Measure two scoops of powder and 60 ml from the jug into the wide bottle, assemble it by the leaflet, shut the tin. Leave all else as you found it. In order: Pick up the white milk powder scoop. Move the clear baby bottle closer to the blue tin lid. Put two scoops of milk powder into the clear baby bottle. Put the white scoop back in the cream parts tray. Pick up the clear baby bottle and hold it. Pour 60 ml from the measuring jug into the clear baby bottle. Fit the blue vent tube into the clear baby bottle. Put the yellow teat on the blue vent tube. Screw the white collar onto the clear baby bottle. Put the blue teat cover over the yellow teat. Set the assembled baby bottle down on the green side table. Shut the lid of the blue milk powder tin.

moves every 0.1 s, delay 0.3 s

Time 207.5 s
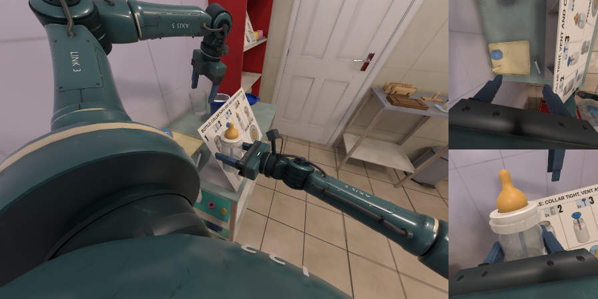C542 R500582336416510553553499584063e590560247 L480560388468593515572535440084e437507336 E550542

L461534522515469495500
L462536520515472494500
L463537519514474494500
L463538518512475494500
L464539517511478493500
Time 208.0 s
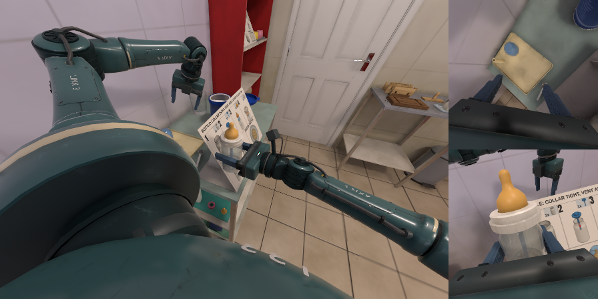C542 R500582336416510553553499584063e590560247 L458576401464591521593535507084e426520336 E550542

L465541516511479493500
L467541516510481493500
L469543516509483493500
L470544515508484493500
L474540513507487493500
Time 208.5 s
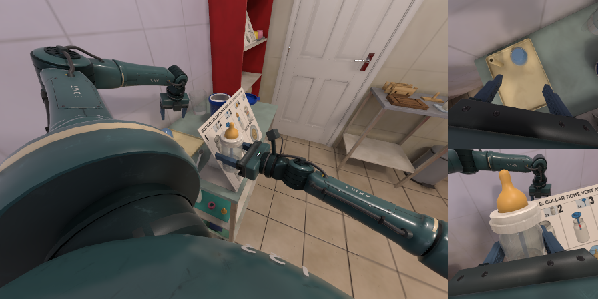C542 R500582336416510553553499584063e590560247 L439597410466590526584517552084e421527334 E550542

L479533510506489494500
L487520506504493497500
L495508503
L499501501500500500500
hold
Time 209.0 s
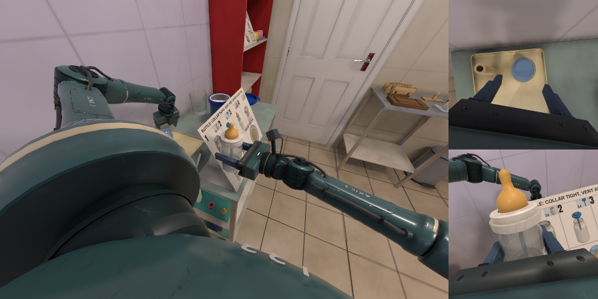C542 R500582336416511553553499584063e590560247 L425617417470591529569500572084e421535336 E550542

L500499500500500500496
L500502501500497500500
L499507502500494500500
L497515505499491500506
L495520507499489500500
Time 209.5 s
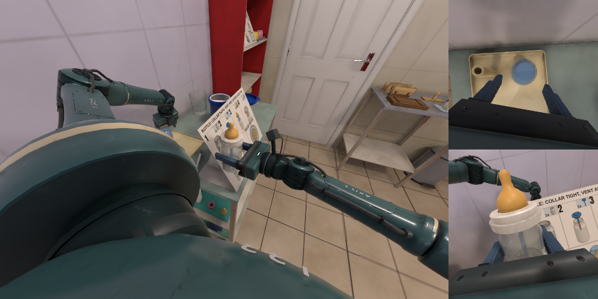C542 R500582336416510553553499584063e590560247 L424618418470591529568499573084e422537336 E550542

L494523507500491501500
L493522506
L493519504
L494514504500500500500
L497509502
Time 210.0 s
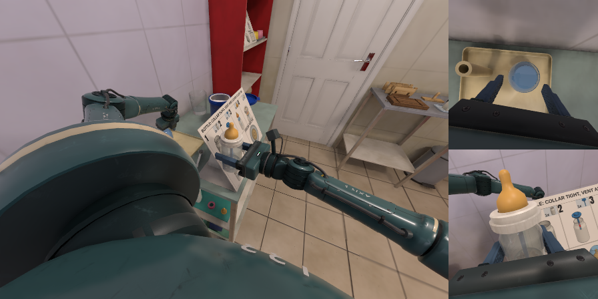C542 R500582336416511553554499584063e590560247 L422626420466591524557500582080e425550339 E550542

hold
hold
hold
L500500501500500500496
hold
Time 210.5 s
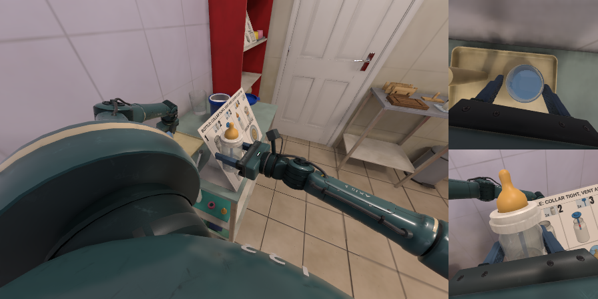C542 R500582336416510553553499585063e590560247 L420632422465591523556500583080e428556340 E550542

L500500500500500500496
L500500499500500500496
hold
L500500500500500500496
hold
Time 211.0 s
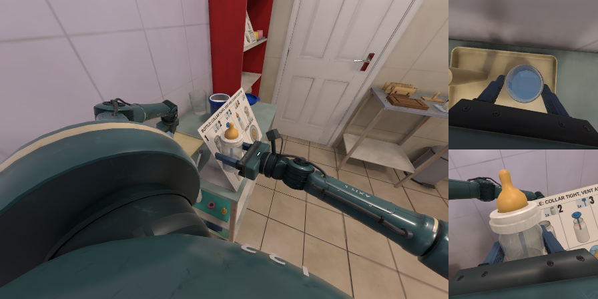C542 R500582336416510553553499584063e590560247 L420632422465591523556500583072e428557340 E550542

L500499500500500500496
hold
L500500500500500500496
L500500500500500500505
hold
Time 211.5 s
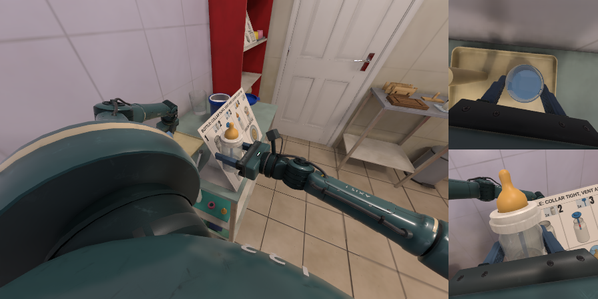C542 R500582336416510553553499584063e590560247 L420632422465591523556500583068e428556340 E550542

hold
hold
L499488500
L501475500
L509462497501501500500
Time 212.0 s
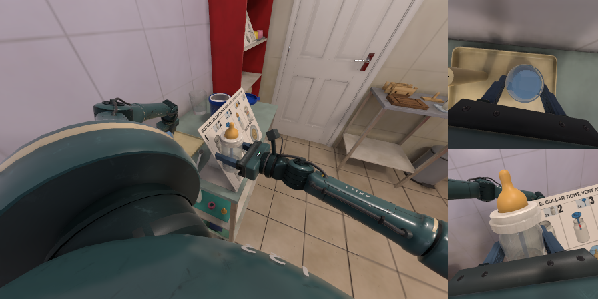C542 R500582336416510553553499584063e590560247 L420632422465591523556500583068e428556340 E550542

L518455493500502499500
L523452491500503500500
L527452490499503500500
L529455487499503499500
L530456484500503499500
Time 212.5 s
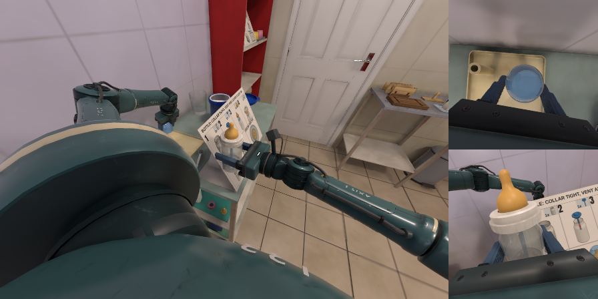C542 R500582336416510553553499585063e590560247 L425615420466591525558500582068e424545338 E550542

L531458481500503500500
L533460479499503500500
L533463476499503500500
L534465474500503499500
L535466471500503499500e498493496
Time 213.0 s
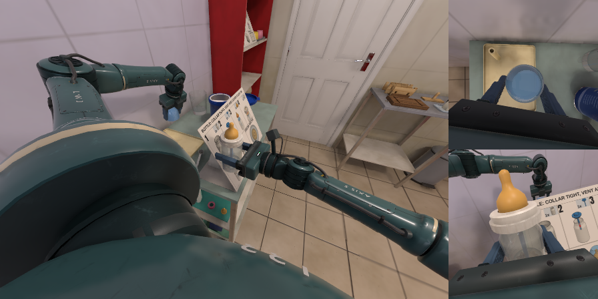C542 R500582336416510553553499585063e590560247 L440592412467591527562500578068e420531335 E550542

L535469470499503500500
L535472468499503500500
L534475466e504495502
L534476464500502499500e507480499
L535477462499503500500e510470497
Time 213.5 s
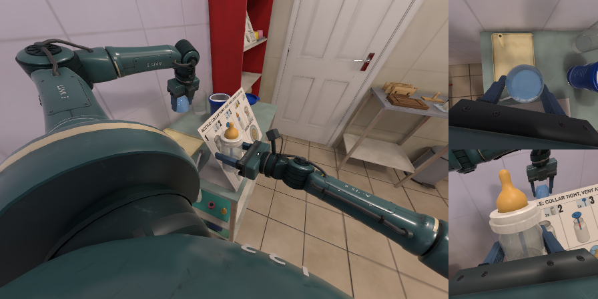C542 R500582336416510553553499585063e590560247 L457575399469591528566500575068e419525332 E550542

L535479461499503500500e512472498
L535481460499503499500e514476499
L534482460499503499500
L533483459499502499500
L533485457500502499500
